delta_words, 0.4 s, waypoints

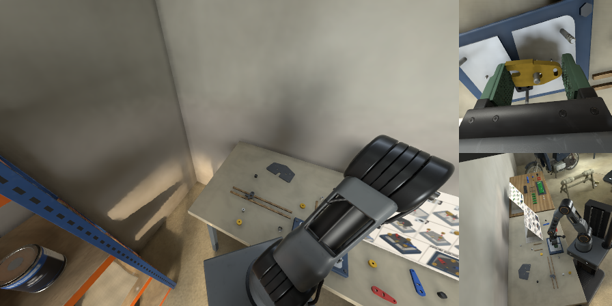R 353 695 227, -13 99 -9, -85 -6 52, 66. Base. Camera 1615, 0 68 73, 100 0 0

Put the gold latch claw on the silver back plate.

R left 1 down 5 near 1 tipaway 3 tipright 5 close 10
